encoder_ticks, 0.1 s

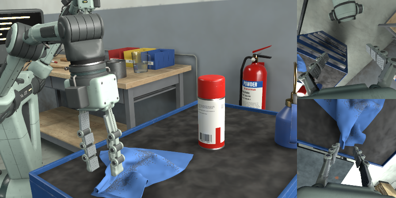R joints 138 26 124 43 23 88 -112, 499 -678 68, 6 -6 -100, 82 -56 9, 46. L joints 142 8 -89 66 -42 115 -110, 406 -36 244, 0 0 -100, 0 100 0, 116. Torso joints 256. Camera 576 -1196 331, 3 96 -27, 100 -4 -6
3623,2346,3456,2538,2307,3048,772,46,3668,2138,1036,2802,1568,3358,799,116,256

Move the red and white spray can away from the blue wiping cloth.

3654,2310,3441,2598,2328,3012,825,86,3668,2139,1037,2803,1568,3358,800,116,256
